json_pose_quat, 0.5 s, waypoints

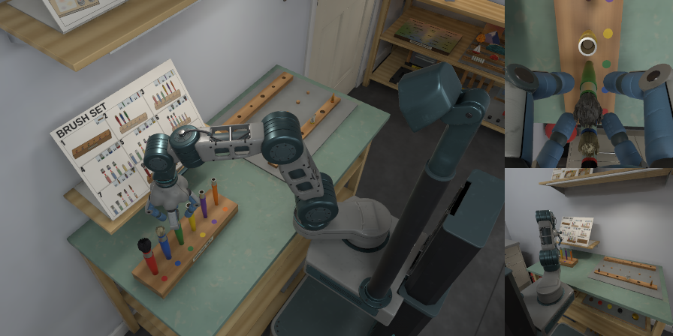R 497 352 197, 1 0 -100, -74 68 -1, 50, tips 0 -34 157, 35 0 158, 0 34 157, -34 0 157. Base. Camera -86 751 1184, 39 -52 -76, -80 -60 0
{"arm": {"position": [0.497, 0.352, 0.197], "rotation": [0.003, -0.402, 0.916, -0.002], "gripper": 0.050, "thumb": [0.000, -0.034, 0.157], "index": [0.035, 0.000, 0.158], "middle": [0.000, 0.034, 0.157], "ring": [-0.034, 0.000, 0.157]}, "base": [0.000, 0.000, 0.000]}

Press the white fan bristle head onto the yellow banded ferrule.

{"arm": {"position": [0.496, 0.352, 0.243], "middle": [0.000, 0.035, 0.157], "ring": [-0.035, 0.000, 0.157]}}
